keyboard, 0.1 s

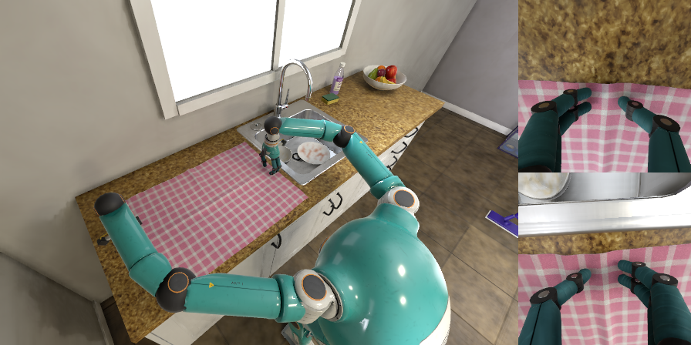R 83 790 745, 1 100 -2, 64 -2 -77, 38, tips 0 -28 146, 12 26 147, -12 27 147. L -376 791 361, 2 100 -1, -63 2 78, 37, tips 0 28 145, 12 -26 146, -12 -27 146. Camera 1722, 4 74 67, 100 -5 0

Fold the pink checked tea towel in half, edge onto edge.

R> f1 L> f2
